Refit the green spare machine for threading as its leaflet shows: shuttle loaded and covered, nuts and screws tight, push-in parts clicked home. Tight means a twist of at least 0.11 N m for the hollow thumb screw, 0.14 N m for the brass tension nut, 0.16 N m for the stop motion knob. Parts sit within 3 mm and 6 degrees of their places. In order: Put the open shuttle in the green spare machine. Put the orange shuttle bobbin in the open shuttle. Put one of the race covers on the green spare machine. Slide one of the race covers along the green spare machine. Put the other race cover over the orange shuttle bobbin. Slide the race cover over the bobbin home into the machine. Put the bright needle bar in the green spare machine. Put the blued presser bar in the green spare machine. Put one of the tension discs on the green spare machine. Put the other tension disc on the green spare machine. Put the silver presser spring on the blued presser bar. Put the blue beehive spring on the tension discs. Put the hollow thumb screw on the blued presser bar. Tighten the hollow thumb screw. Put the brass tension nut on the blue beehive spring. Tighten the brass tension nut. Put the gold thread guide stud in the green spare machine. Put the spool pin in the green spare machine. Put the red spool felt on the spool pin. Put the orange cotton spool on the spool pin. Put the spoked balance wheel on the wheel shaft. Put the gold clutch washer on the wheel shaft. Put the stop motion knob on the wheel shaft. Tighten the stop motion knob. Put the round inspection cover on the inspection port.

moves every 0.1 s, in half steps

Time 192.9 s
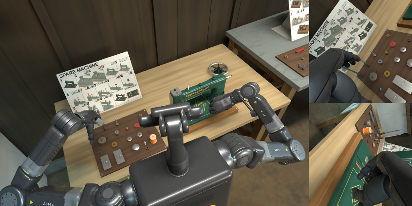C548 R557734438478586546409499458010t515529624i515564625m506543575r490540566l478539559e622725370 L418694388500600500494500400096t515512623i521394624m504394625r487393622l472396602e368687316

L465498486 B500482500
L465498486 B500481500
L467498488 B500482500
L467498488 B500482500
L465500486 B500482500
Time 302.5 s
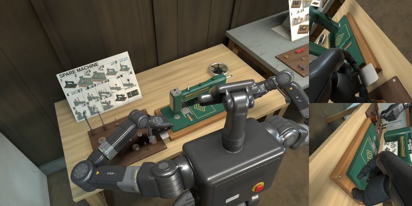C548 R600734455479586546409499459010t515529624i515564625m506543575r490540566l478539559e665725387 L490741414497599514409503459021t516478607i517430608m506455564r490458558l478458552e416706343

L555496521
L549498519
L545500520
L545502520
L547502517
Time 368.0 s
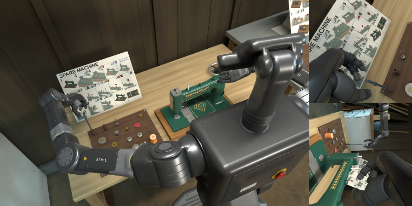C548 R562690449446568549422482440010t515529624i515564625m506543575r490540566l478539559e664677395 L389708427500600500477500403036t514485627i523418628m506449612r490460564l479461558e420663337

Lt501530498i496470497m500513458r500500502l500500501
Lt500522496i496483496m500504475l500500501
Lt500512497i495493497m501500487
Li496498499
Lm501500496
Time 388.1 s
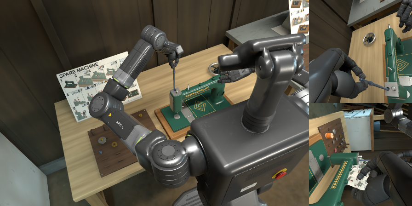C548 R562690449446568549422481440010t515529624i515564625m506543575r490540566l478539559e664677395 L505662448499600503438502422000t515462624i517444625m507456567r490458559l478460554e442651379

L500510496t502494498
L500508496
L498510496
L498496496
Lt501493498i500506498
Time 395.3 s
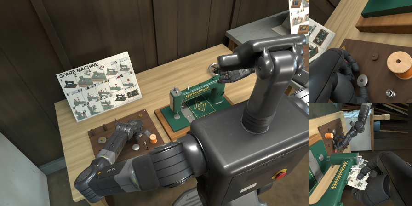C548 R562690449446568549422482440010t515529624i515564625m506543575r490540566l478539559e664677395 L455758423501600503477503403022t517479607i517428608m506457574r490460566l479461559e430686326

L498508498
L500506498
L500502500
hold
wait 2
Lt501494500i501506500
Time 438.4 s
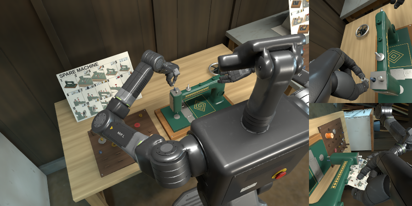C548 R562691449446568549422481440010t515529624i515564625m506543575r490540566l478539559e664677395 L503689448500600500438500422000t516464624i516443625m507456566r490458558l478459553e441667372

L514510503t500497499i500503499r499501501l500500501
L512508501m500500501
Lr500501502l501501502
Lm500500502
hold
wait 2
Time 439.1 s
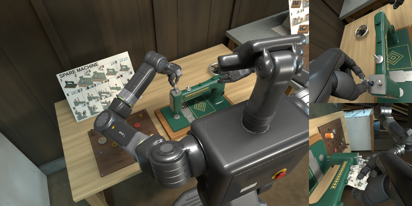C548 R562690449446568549422481440010t515529624i515564625m506543575r490540566l478539559e664677396 L505690449501600501438501422000t516464624i516443625m507456568r490459560l479460555e443668373

hold
L500498496
L500498494
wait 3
L498500498
L496502500
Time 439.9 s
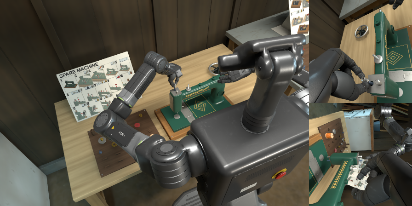C548 R562690449446568549422481440010t515529624i515564625m506543575r490540566l478539559e664677396 L505690448501600501438501422000t516464624i516443625m507456568r490459560l479460555e442669373

L496504500
L496506500
L496506500
L498504500
L498502498
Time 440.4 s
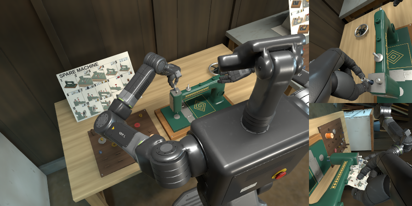C548 R562690449446568549422481440010t515529624i515564625m506543575r490540566l478539559e664677396 L505692449500600500438501422000t516464624i516443625m507456568r490459560l479460555e442669373

L500502498
L500504498
L500504496t499497499
L500502496
L498502498
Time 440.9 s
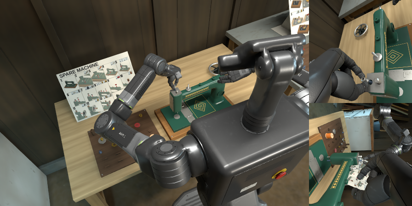C548 R562691449446568549422481440010t515529624i515564625m506543575r490540566l478539559e664677396 L505693449500600501438501422000t515464624i516443625m507456568r490459560l479460555e443670372

L500502498
L500504498
hold
L498502496
L498502496
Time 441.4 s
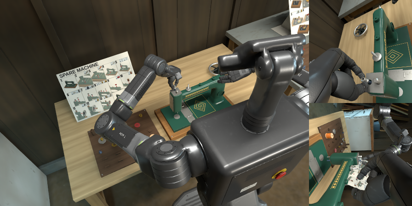C548 R562690449446568549422481440010t515529624i515564625m506543575r490540566l478539559e664677396 L505694449501600501438501422000t515464624i516443625m507456568r490459560l479460555e443671372

hold
hold
hold
hold
L500500498
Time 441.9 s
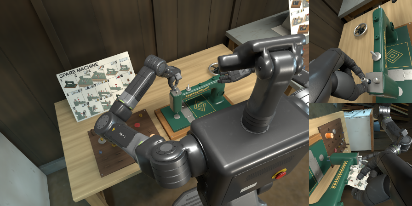C548 R562690449446568549422481440010t515529624i515564625m506543575r490540566l478539559e664677395 L505695449500600501438501422000t515464624i516443625m507456568r490459560l479460555e443671372

L498504498
L498506498
L498504498
L500504498
L500504496
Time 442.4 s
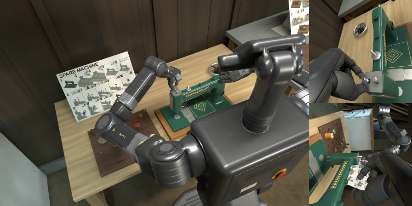C548 R562690449446568549422481440010t515529624i515564625m506543575r490540566l478539559e664677396 L505696449500600501438501422000t515464624i516443625m507456568r490459560l479460555e443671372

L498504496
hold
hold
hold
Lt500498500i500502500
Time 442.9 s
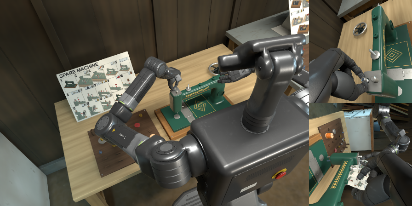C548 R562690449446568549422481440010t515529624i515564625m506543575r490540566l478539559e664677396 L505697449500600501438501422000t515464624i516443625m507456568r490459560l479460555e443672371

Lt500501500i500501500
Li500499500
Lt500502500i500498500
Lt500502500i500497500
Lt500503500i499497500
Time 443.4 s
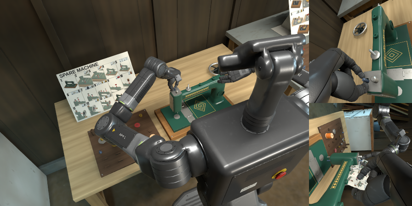C548 R562690449446568549422481440010t515529624i515564625m506543575r490540566l478539559e664677396 L505697449500600501438501422003t515466624i516441625m507456568r490459560l479460555e443672371

Lt500505500i499495500m500500502r500500502l500500502
Li499495500m500501503l500501502
Lt500503500m500501504l500501503
Lt500502500r500500502
Li500499500m500500502l500500502
Li500499500m499499502r500500502l500500502
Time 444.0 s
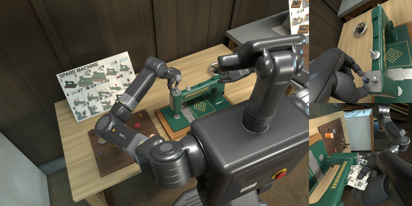C548 R562690449446568549422481440010t515529624i515564625m506543575r490540566l478539559e664677396 L505697449500600501438501422010t515471624i515435625m507457572r490459563l479461558e443672371

L500484498r500500502
L500456498
L498448498
L498468496r500501501
L498490496
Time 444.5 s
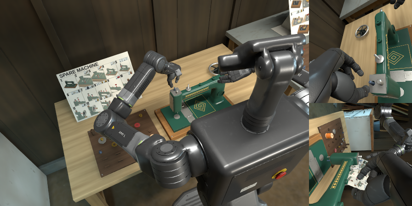C548 R562690449446568549422481440010t515529624i515564625m506543575r490540566l478539559e664677395 L505690449500600501438501422012t515472624i515434625m506456574r490459565l479461559e443668373

hold
hold
hold
L471498484500494500500e477494479
L442496469502490498500
L425494456502488498500
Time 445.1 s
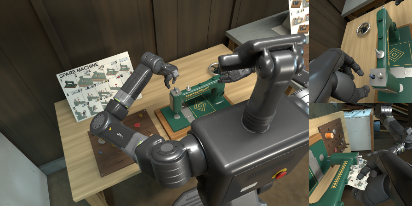C548 R562691449446568549422481440010t515529624i515564625m506543575r490540566l478539559e664677396 L501690447500600501440501420012t515472624i515434625m506456574r490460566l479461559e438668369

L431496454502490498500
L458498468
L483498489500496500500
hold
hold
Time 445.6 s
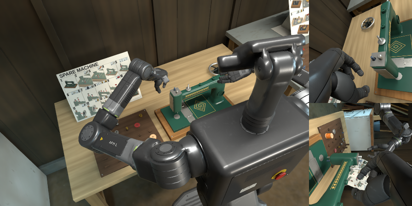C548 R562690449446568549422481440010t515529624i515564625m506543575r490540566l478539559e664677395 L490689440502600502445503416012t515472624i515434625m506456574r490460566l479461559e432668360

hold
hold
Lt501501500i500498500
Lt500510502i499488502
Lt500524502i499475502
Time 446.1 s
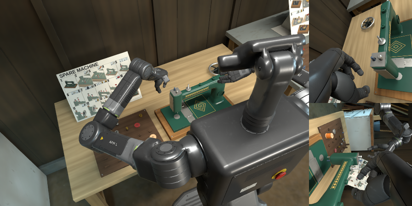C548 R562690449446568549422481440010t515529624i515564625m506543575r490540566l478539559e664677395 L490689440501600502445502416016t515474625i515431626m506456574r490460566l479461559e432668360

Lt500530500i500470499
Lt501530497i501473496
hold
Lt500511498
hold
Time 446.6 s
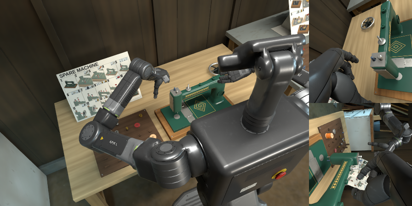C548 R562690449446568549422481440010t515529624i515564625m506543575r490540566l478539559e664677395 L490689440501600502445502416070t515511623i515395624m506456574r490460566l479461559e432668360

Li500499500
hold
hold
L469518484500498500500t500490502i500511502
L436540467500496500500t500484502i500512502
L416548459500496500500t500485499i500511501
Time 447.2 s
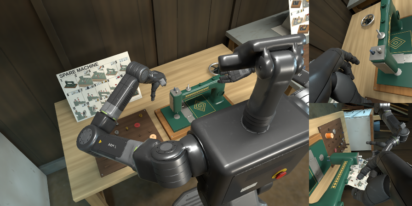C548 R562691449446568549422481440010t515529624i515564625m506543575r490540566l478539559e664677395 L484693438501600502447502416059t515504625i515403626m506456574r490460566l479461559e429669354

L411546457502496500500t500489495i500510495
L416546459502494498500t500491489i500511489
L418546460500494500500t501489484i501512483
L418546460500494500500t501490487i501510487
L420544462500494500500t501488492i501510493
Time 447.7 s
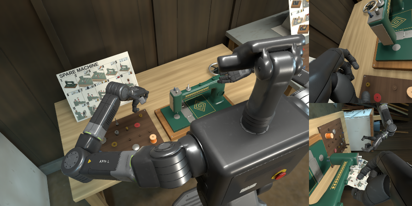C548 R562690449446568549422481440010t515529624i515564625m506543575r490540566l478539559e664677395 L463705427501600503451503413031t516485609i516422610m506456574r490460566l479461559e422670333

L420546460500494500500t501490497i501510498
L420546460500496500500t500496499i500500499
L420546460500496500500t500492498i500504498m500500498r500500498l500500499
L422548460500494500500t500501500i500503500m500501500r499500500l501500500
L420548458500494500500t500501500l500500501
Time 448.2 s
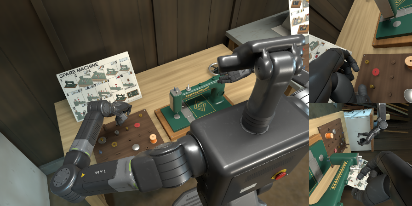C548 R562690449446568549422481440010t515529624i515564625m506543575r490540566l478539559e664677395 L444716418502600503454503411016t517474606i517429607m506456573r490460565l479461559e419668318

L420548458500494500500t500503500i500501500r500500501l500500501
L420548458500494500500t500493498i501507497m500500498r500499498l500500498e498484464
L421548456500494500500t500499500i500501500m500499500r501500500l500500499
L420548458t500498500i500502500
L424550464500496500500t500502501i499497502l500500501
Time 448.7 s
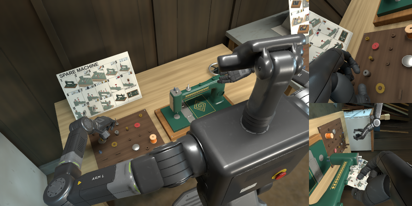C548 R562690449446568550422482440010t515529624i515564625m506543575r490540566l478539559e664677395 L423729407502600503459504409012t517473605i518434607m506457573r490460565l479461559e419665309

L443548475r500500501
L465546482m500500501
L477544487
L477542489
L477542491
